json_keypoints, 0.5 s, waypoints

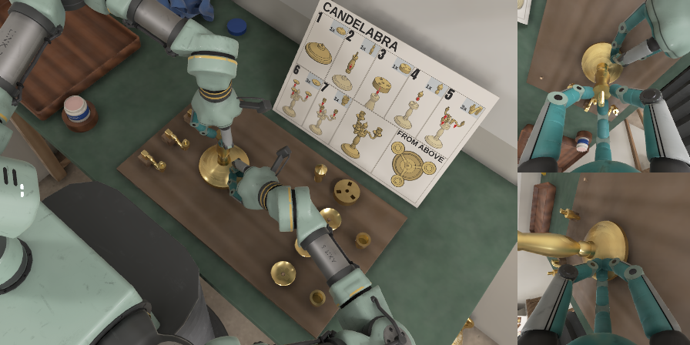R 450 21 46, 18 76 -63, -15 -61 -78, 0, tips 0 -9 147, 5 0 147, -6 0 147. L 455 71 153, 0 0 -100, -44 -90 0, 19, tips 0 18 145, 14 -16 145, -10 -8 143. Base. Camera 73 -321 1011, 38 28 -88, 64 -77 3
{"right": {"points": [427.8, -70.3, 121.2, 451.0, 26.7, 53.7, 448.1, 14.5, 38.2], "thumb": [0.0, -9.2, 147.3], "index": [5.4, 0.4, 146.7], "middle": [-5.9, 0.2, 146.8]}, "left": {"points": [454.3, 70.6, 273.2, 446.0, 53.3, 153.2, 463.1, 88.0, 153.2], "thumb": [0.0, 17.7, 144.6], "index": [14.0, -16.3, 145.1], "middle": [-10.2, -7.8, 142.9]}, "base": [0.0, 0.0, 0.000]}

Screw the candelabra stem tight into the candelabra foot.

{"right": {"points": [427.5, -71.3, 121.3, 450.4, 25.6, 53.5, 447.3, 13.1, 37.7], "thumb": [0.0, 2.5, 141.0], "index": [-9.7, -5.7, 137.9], "middle": [9.7, -4.9, 138.1]}, "left": {"points": [455.6, 68.5, 274.0, 447.0, 50.8, 154.0, 464.7, 85.9, 154.0], "thumb": [0.0, 18.9, 144.7], "index": [15.4, -17.2, 145.3], "middle": [-11.0, -8.4, 142.8]}, "base": [-0.1, 0.0, 0.000]}
